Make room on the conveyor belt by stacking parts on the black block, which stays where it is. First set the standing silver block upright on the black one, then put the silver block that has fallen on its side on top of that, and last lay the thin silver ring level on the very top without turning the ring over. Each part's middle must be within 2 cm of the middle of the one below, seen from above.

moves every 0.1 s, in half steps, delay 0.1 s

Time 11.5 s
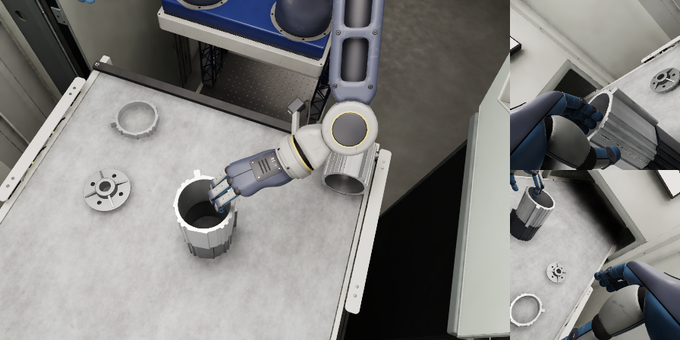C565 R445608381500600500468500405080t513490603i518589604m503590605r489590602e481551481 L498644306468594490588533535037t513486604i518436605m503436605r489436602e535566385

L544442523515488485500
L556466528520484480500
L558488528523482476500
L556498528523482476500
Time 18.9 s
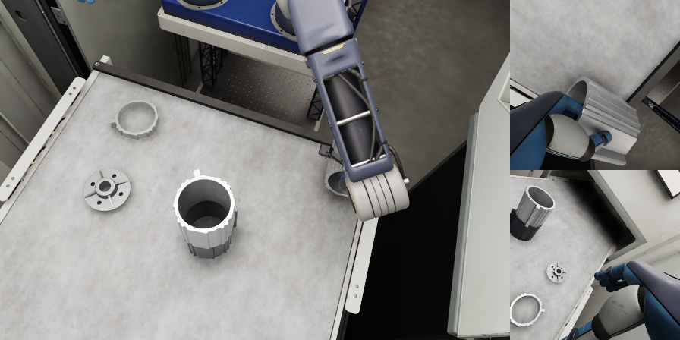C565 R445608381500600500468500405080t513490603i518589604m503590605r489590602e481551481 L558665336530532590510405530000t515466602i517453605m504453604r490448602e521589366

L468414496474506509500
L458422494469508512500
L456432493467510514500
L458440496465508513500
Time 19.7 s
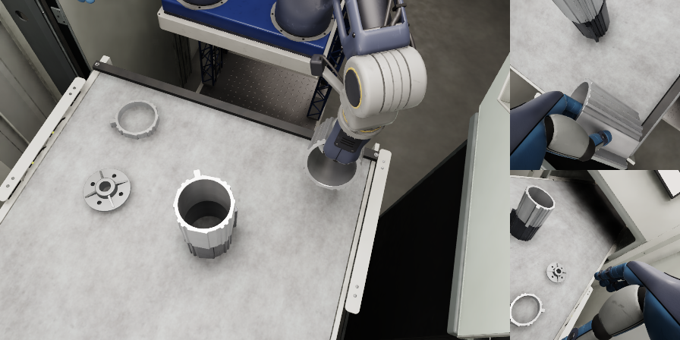C565 R445608381500600500468500405080t513490603i518589604m503590605r489590602e481551481 L543639332529574561531432567000t515466602i516453605m504453604r490448602e523562393

L468454498466508518500t501475486i500521489r500504499
L468456498466508518500
L468458496466508518500
L470458496468510518500
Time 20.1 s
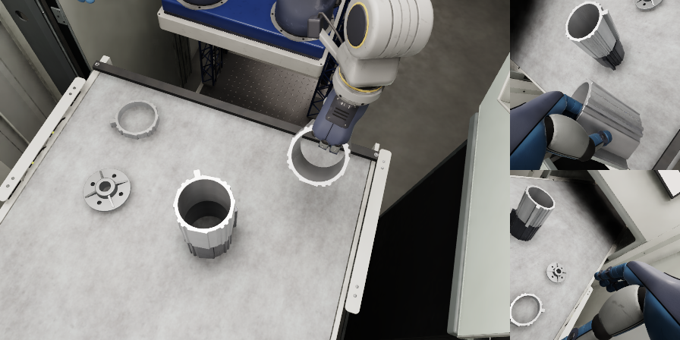C565 R445608381500600500468500405080t513490603i518589604m503590605r489590602e481551481 L535631330522590539543456579000t515466602i517453605m504454604r489448602e528555407

L471458494467510520500
L469460494467508520500
L465464491467508520500
L462466488467508522500
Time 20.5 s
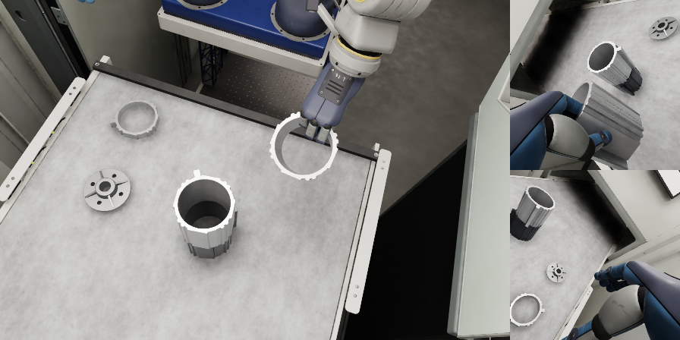C565 R445608381500600500468500405080t513490603i518589604m503590605r489590602e481551481 L529624328512598518552478583000t515466602i517453605m504454604r489449602e534551418

L458470485469508522500
L453476482469508522500t500475486m500508496
L443484478469510522500
L438492475469508522500
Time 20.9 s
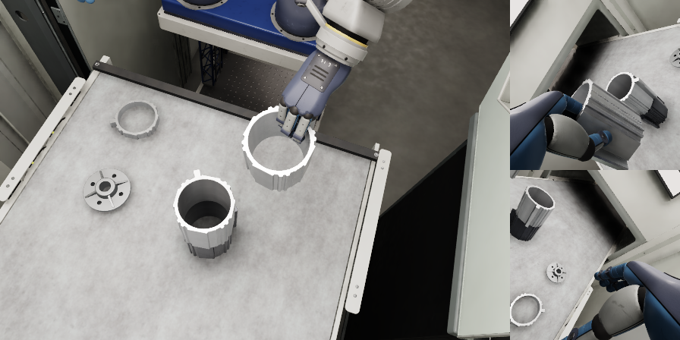C565 R445608381500600500468500405080t513490603i518589604m503590605r489590602e481551481 L517619323494600492559510580000t514466603i517453605m505454604r489449602e537550423

L435500470474506519500
L433504468481504514500
L435504470488504510500
L442502474495502505500
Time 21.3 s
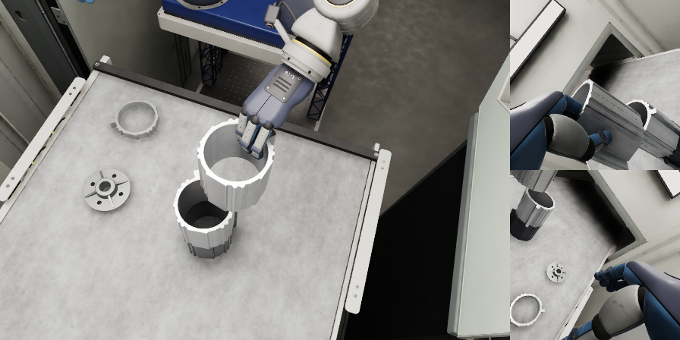C565 R445608381500600500468500405080t513490603i518589604m503590605r489590602e481551481 L502620315482596477560529574000t514467603i517453605m505454604r489449602e534551419

L455504481
L464506485
L479500492
hold
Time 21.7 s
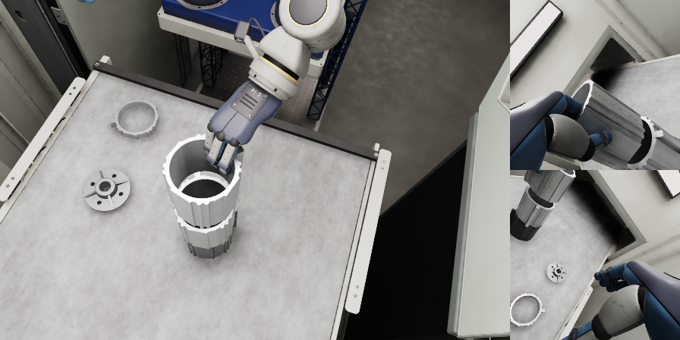C565 R445608381500600500468500405080t513490603i518589604m503590605r489590602e481551481 L493622310481595476560530574000t514467603i517453605m505454604r489449602e530553413

L504494503
L503496505498500502500
Lt499475486m499508496r501504499
L502494502
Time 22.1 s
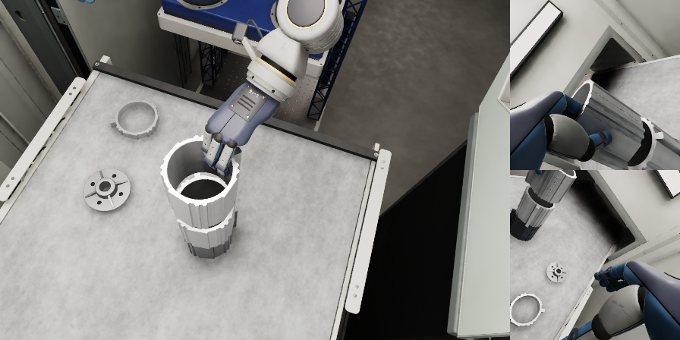C565 R445608381500600500468500405080t513490603i518589604m503590605r489590602e481551481 L493622310481595476560531574000t514467603i517453605m505454604r489449602e529553413

hold
hold
L500506502m501507497
L499516504e489504494
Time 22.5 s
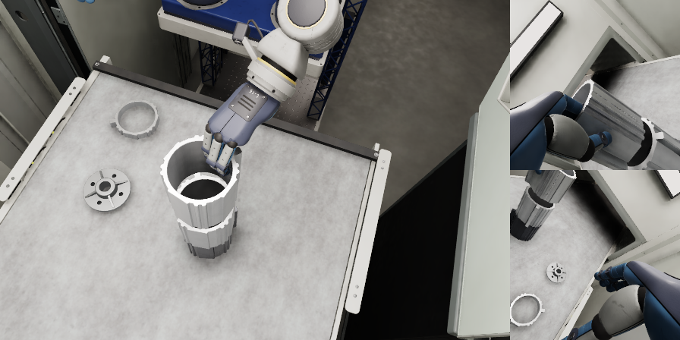C565 R445608381500600500468500405080t513490603i518589604m503590605r489590602e481551481 L493622310481595476560531574001t514467603i517454605m503454604r490449602e530553413

L499520504
L499518504498500500500
L502516502
L502510502
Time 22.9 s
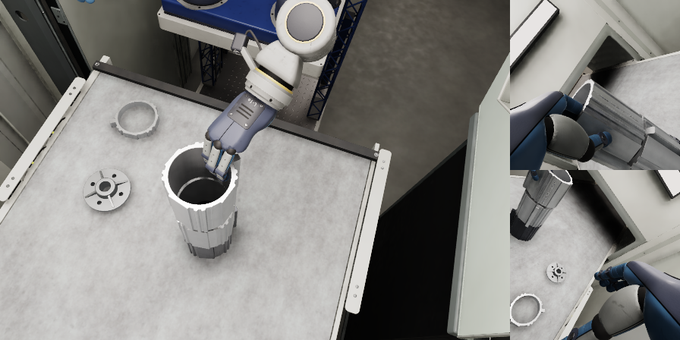C565 R445608381500600500468500405080t513490603i518589604m503590605r489590602e481551481 L493627310481595476560531574001t514467603i517454605m504454605r490449602e528554411

hold
L502496502
hold
hold
L500498502500500500500t499486494i500510495m500504498r500502499
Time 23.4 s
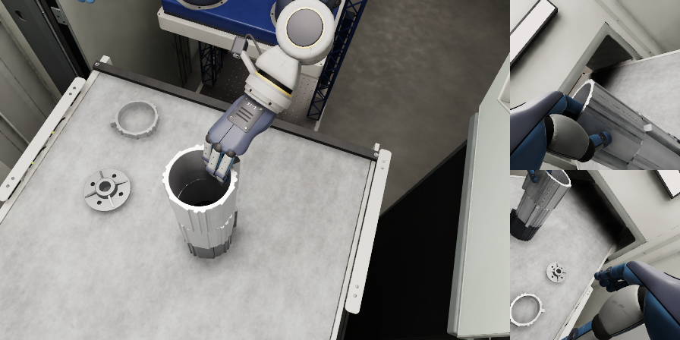C565 R445608381500600500468500405080t513490603i518589604m503590605r489590602e481551481 L493629310481595476560531574001t513467603i517454605m504454605r490449602e527554410

Lt500501500i500501500m500501500r500501500
Lt500502500i500498500m500498500r500498500
Lt500504500i500496500m500496500r500496500
L502500502t499510501i500489500m500491500r500489500
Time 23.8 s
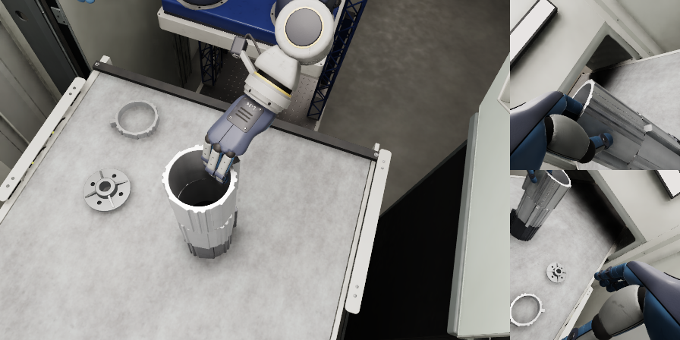C565 R445608381500600500468500405080t513490603i518589604m503590605r489590602e481551481 L493629310481595476560530574005t514470603i517452605m504453605r490448602e527554410

Lt499515501i500485500m500486500
Lt499511501i501489500
Li501495500
Lr499500500
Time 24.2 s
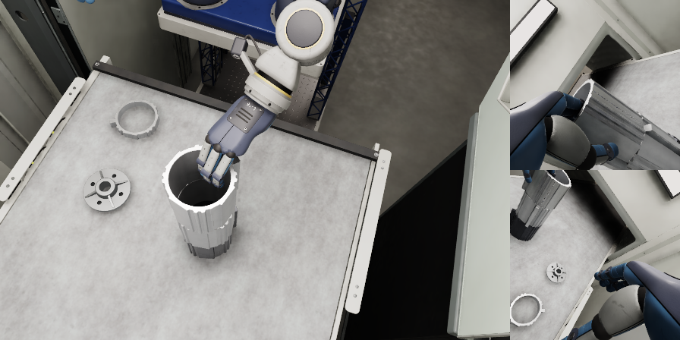C565 R445608381500600500468500405080t513490603i518589604m503590605r489590602e481551481 L493629310481595476560531574031t512482604i517438605m503440605r490438602e527554410

hold
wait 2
R493488496 L502476502
R482476486 L502454502
R476468479 L499432504
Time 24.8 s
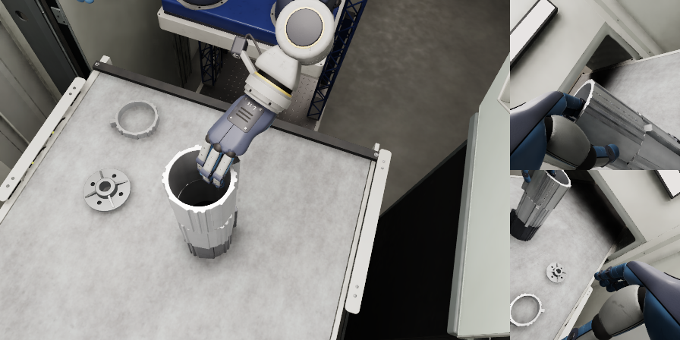C565 R445608380500600500468500405080t513490603i518589604m503590605r489590602e481551480 L493629310481595476560530574032t512483604i518438605m503438605r489438602e528554411

R474464476 L496424509500502500500
R474464478 L481436535500510500500
R477470483 L461460561500520500500
R487482491 L445488579500528500500
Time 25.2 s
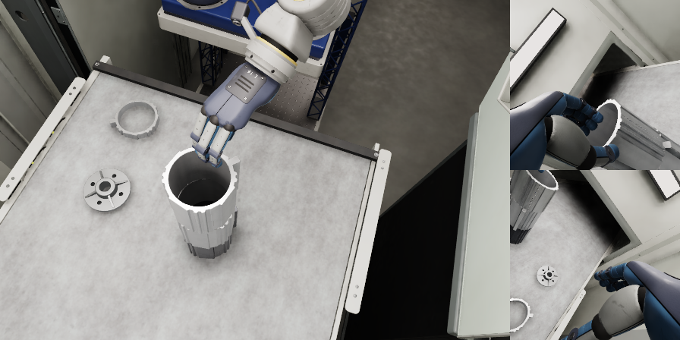C565 R439600375500600500468500405080t513490603i518589604m503590605r489590602e479550474 L491613313481595476563531572032t512483604i518438605m503438605r489438602e530552417

R496492497 L442510586500534498500
L444520586500536498500
L446520583502538498500
L447524579502538498500
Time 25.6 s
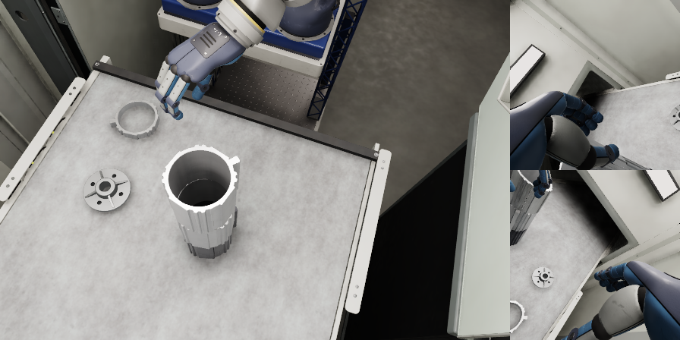C565 R437598373500600500468500405080t513490603i518589604m503590605r489590602e478549472 L480613328477595481576530558032t512483604i518438605m504438605r489438602e533550425

L450528576500538498500
L455536568500538500500
L459546563500538500500
L462558556500538498500
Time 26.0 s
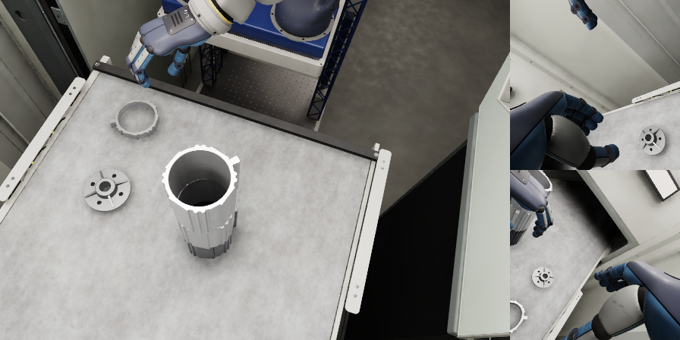C565 R437598373500600500468500405080t513490603i518589604m503590605r489590602e478549472 L467621347473596489591529531032t512483604i518438605m504438605r489438602e533550425

L465568550502538498500
L473578541502538498500
L479584532500536498500
L482592527500536498500
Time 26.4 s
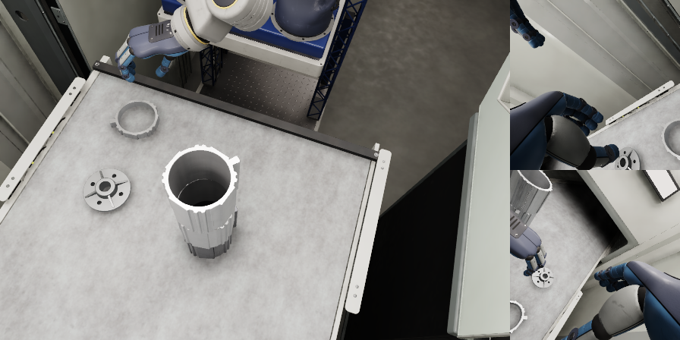C565 R437598373500600500468500405080t513490603i518589604m503590605r489590602e478549472 L460635358473596498596527504032t512483604i518438605m504438605r489438602e526552418

L482598527500536498500
L485598523500534500500e442544433
L488594520500528500500
L491584516500520498500
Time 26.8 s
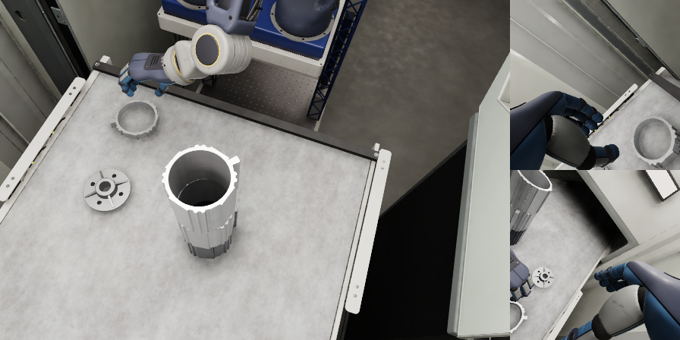C565 R437598373500600500468500405080t513490603i518589604m503590605r489590602e478549472 L456657363474596505594526478032t512483604i518438605m504438605r489438602e514560403

L494574511500512500500
L497564505
L501552504
L502528502
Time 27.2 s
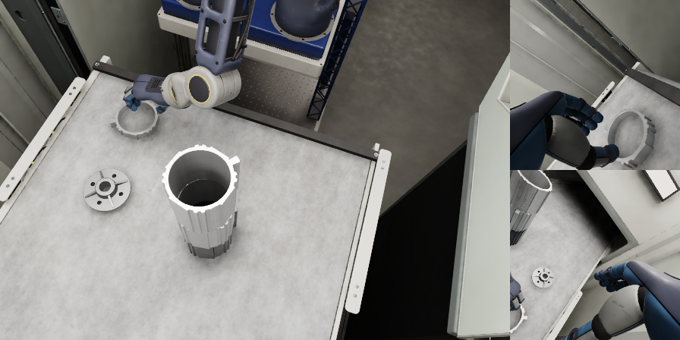C565 R437598373500600500468500405080t513490603i518589604m503590605r489590602e478550472 L454674365475596508591526469032t512483604i518438605m504438605r489438602e507569393

hold
L500498502
hold
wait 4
R503498505
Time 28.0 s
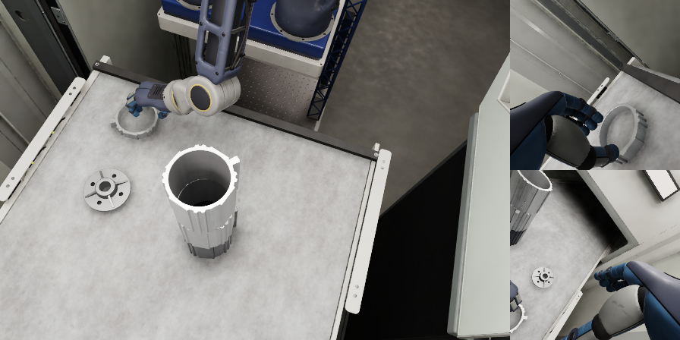C565 R437598373500600500468500405080t513490603i518589604m503590605r489590602e478550472 L454677366475596508591526469032t512483604i518438605m504438605r489438602e506571390

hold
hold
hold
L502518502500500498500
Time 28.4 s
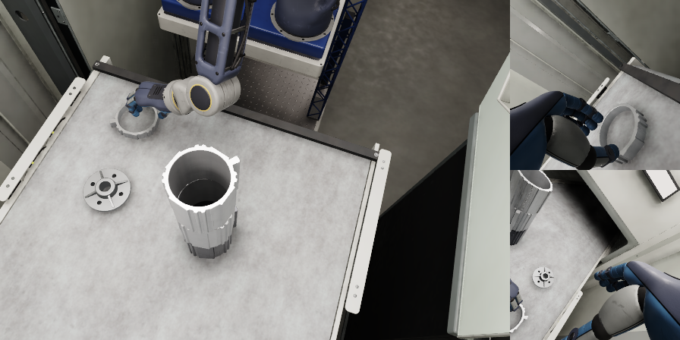C565 R438598374500600500468500405080t513490603i518589604m503590605r489590602e478550472 L454677366475596508591526469032t512483604i518438605m504438605r489438602e506571390

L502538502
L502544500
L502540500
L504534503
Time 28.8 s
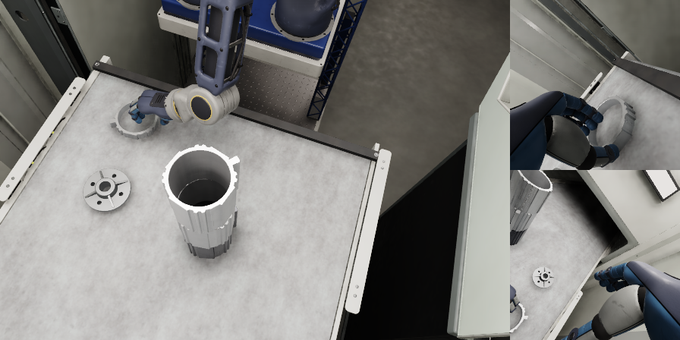C565 R438598373500600500468500405080t513490603i518589604m503590605r489590602e478550472 L454685366476597509592526469032t512483604i518438605m504438605r489438602e503575387

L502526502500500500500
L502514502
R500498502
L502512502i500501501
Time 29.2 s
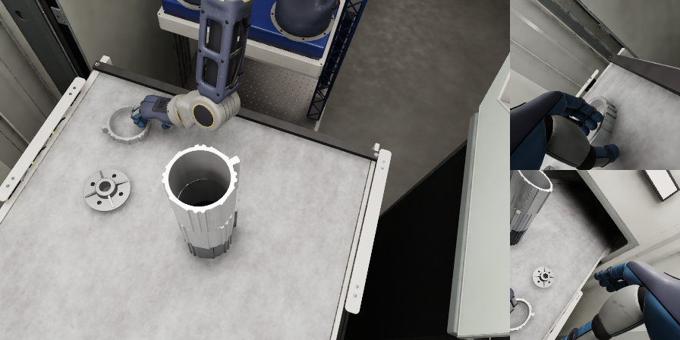C565 R438598374500600500468500405080t513490603i518589604m503590605r489590602e478549472 L454688366475596509591527469033t512483604i518437605m504438605r489438602e502578384

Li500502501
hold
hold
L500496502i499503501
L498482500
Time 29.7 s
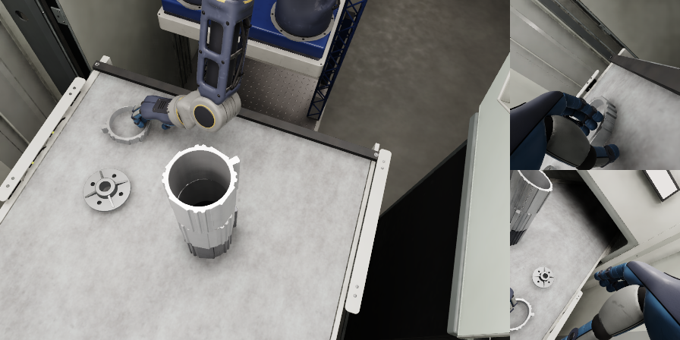C565 R437598373500600500468500405080t513490603i518589604m503590605r489590602e478550472 L455688365474596509591527469033t512483604i518437605m504438605r489438602e503578383

L487480493
L480488486498500500500i500500499e487500505
L482502486
L487514491
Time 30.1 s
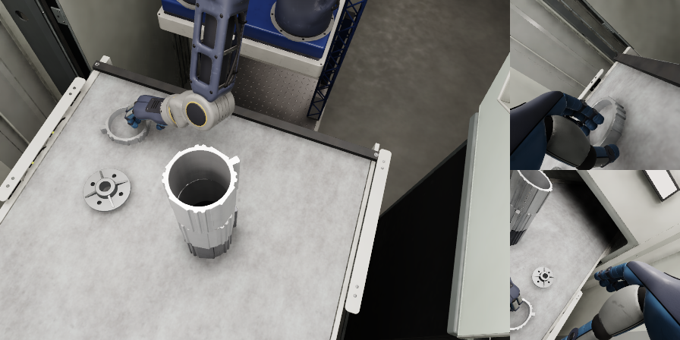C565 R437598373500600500468500405080t513490603i518589604m503590605r489590602e478549472 L451686363475597508591526469031t512483604i517440605m504438605r489438602e502577385

L495518497i500499500
R502498502 L500516500
L502510500
hold
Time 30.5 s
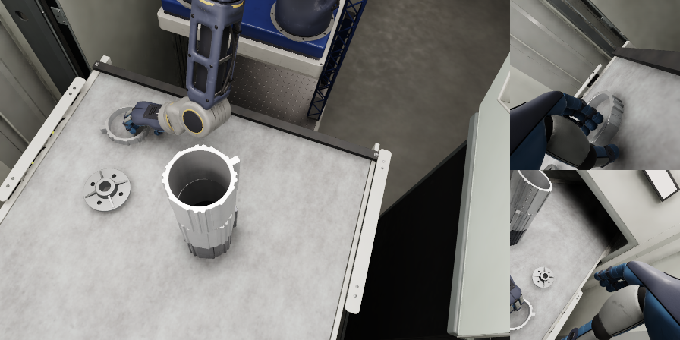C565 R437598373500600500468500405080t513490603i518589604m503590605r489590602e478549472 L450690362476597509591526469032t512483604i517439605m504438605r489438602e500580383

L500498502
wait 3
Lt500496500i500504500m500505500r500506500
hold
Li500504500r500506500
Lt500497500i500504500m500505500r500506500
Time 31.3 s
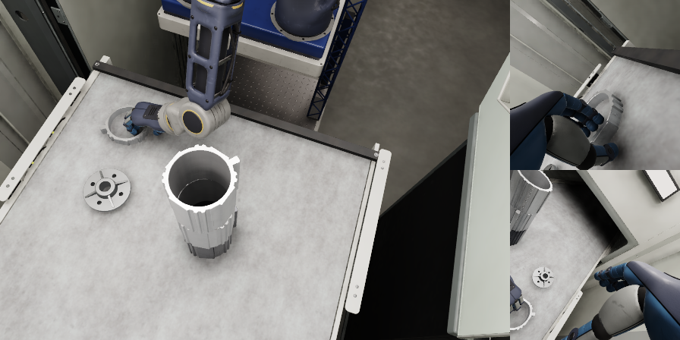C565 R437598373500600500468500405080t513490603i518589604m503590605r489590602e478549472 L450690362476597508591526469026t513481604i517442605m504442605r489442603e499580383

Lt500497500i500504500r500506500
Lt500497500i500504500m500505500r500506500
Lt500497500i500505500m500505500r500501499
Lt500496500i500504500m500505500
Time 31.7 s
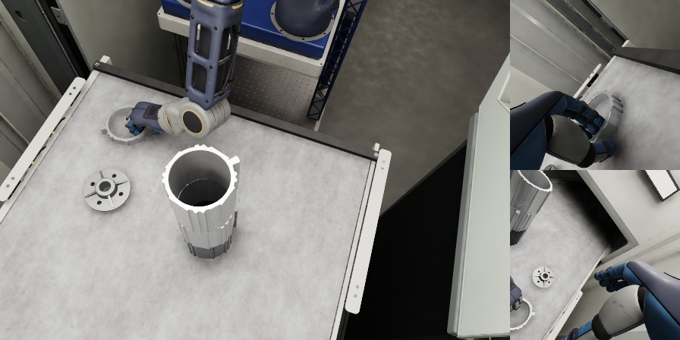C565 R437598373500600500468500405080t513490603i518589604m503590605r489590602e478549472 L450690362475597508591526469018t513478604i517446605m504447605r489448603e499580383

Li500505500m500505500
Lt500496500i500505500m500505500
Lt500496500i500505500m500505500
Lt500496500i501500500m500505500
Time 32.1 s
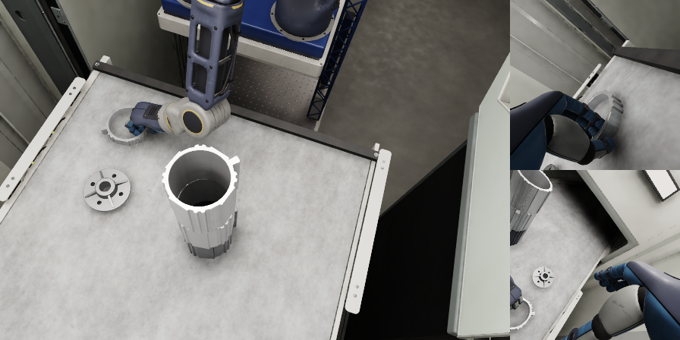C565 R437598373500600500468500405080t513490603i518589604m503590605r489590602e478549472 L450690362476597508591526469009t513474604i517451606m504452605r489447602e499580383

Lt500496501i500499500m500500499
Lt500501500i500502499m500501499
Lt501488496i499510497m500505498r501501500
Lt503476488i499516493m500509496r501503499
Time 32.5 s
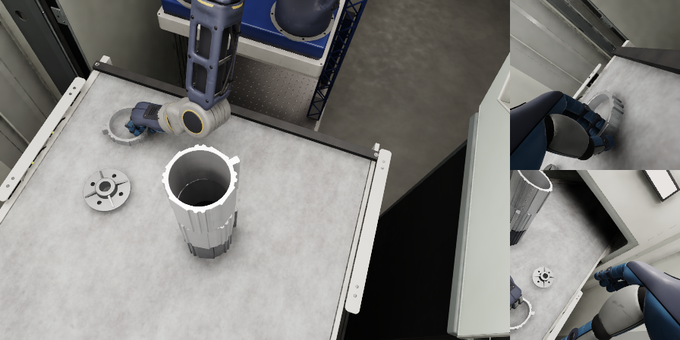C565 R437598373500600500468500405080t513490603i518589604m503590605r489590602e478549472 L450690362476597508591526469006t513471605i517452606m503454605r489448602e499580383

Lt504471485i499517492m501510495r501504499
Lt503472485i499517492
Lt503472485i499518491m501511494
Li498519491r500502499
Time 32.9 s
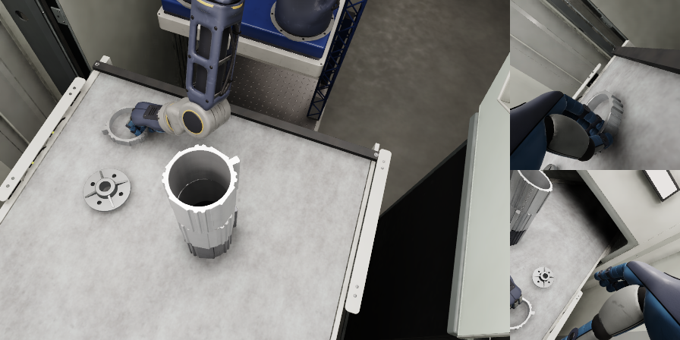C565 R437598373500600500468500405080t513490603i518589604m503590605r489590602e478549472 L450690362476597508591526469001t514468603i518454605m504456605r490450601e499580383

Li497520490
Lt502471484
Lt502470483m503511494
L502488502i498521490
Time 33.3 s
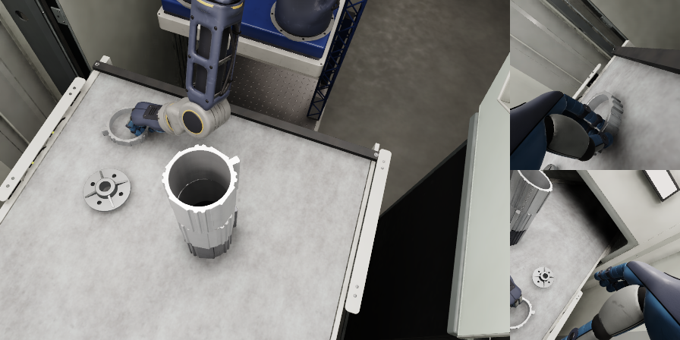C565 R437598373500600500468500405080t513490603i518589604m503590605r489590602e478549472 L450690362476597508591526469001t514469604i518455605m501456605r490451601e499580383

L502470500
L504448499
L507430495500496500500i498522488
L515416487500492500500
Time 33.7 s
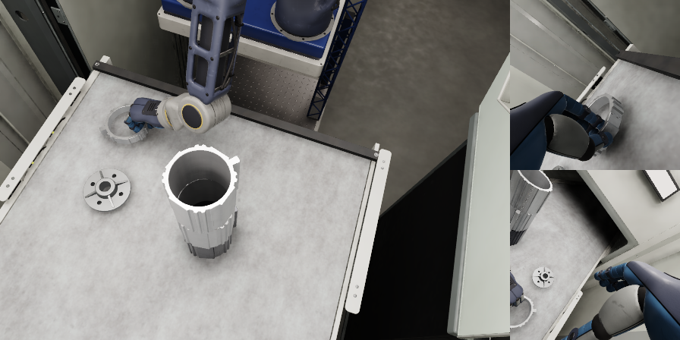C565 R437598373500600500468500405080t513490603i518589604m503590605r489590602e478549472 L451684362476597508591526469000t514468603i518454606m502456605r490451601e501576386

L523410476500488500500
L531406468500484500500
L536406464500482502500
L536408462500480502500
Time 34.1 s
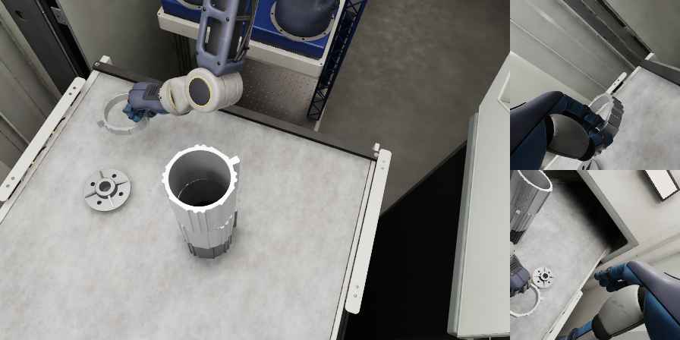C565 R437598373500600500468500405080t513490603i518589604m503590605r489590602e478549472 L455665357475597506594525477000t514468603i518454606m502456605r490451601e510566394

L536408462500480500500
L536408464500480500500
L536408462500478500500
L536408462500476500500t501471484m502512493
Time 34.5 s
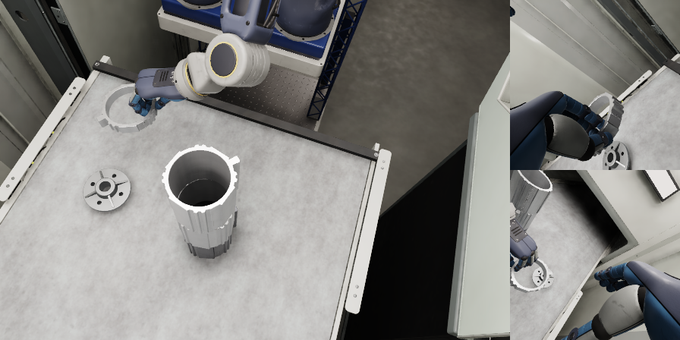C565 R437598373500600500468500405080t513490603i518589604m503590605r489590602e478549472 L462648349474597503596526489000t514468603i518454606m502456605r490451601e519558403

L536406464500476500500
L534406464500478502500
L534408462500478502500
L537412457500478500500
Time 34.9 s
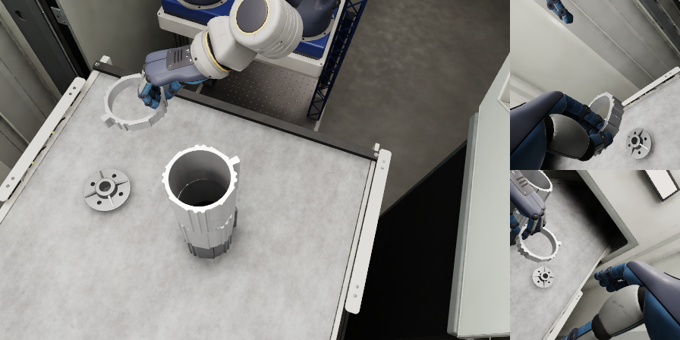C565 R438598373500600500468500405080t513490603i518589604m503590605r489590602e478549472 L470628341475597498596526507000t514468603i518454606m503456605r490450601e526554411

L543420450500478500500
L548436443500480500500e498504491
L554456434500482500500
L555476432500484500500
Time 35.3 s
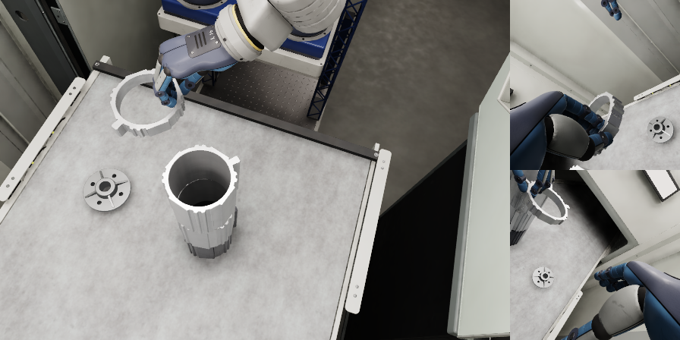C565 R438598373500600500468500405080t513490603i518589604m503590605r489590602e478549472 L480609328475597494594525524000t514468603i518454606m504456605r490450601e528553413

L554490435500486502500t500471484
L546500444498490502500
L541506451498494500500
L533508460500496500500
